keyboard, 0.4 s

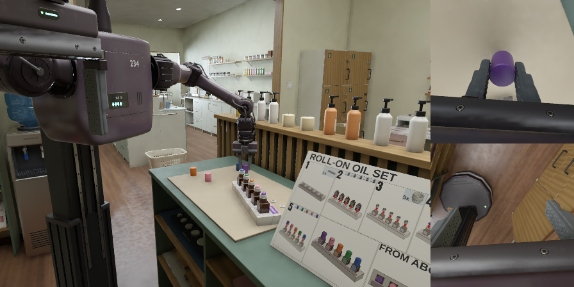R -165 51 268, 0 100 0, -43 0 -90, 110. L 135 406 1241, 0 100 0, 98 0 -18, 30. Base. Camera 478, 0 23 97, 100 1 0

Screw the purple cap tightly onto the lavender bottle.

R> a1 L> d3 r67 s52 q12 x9
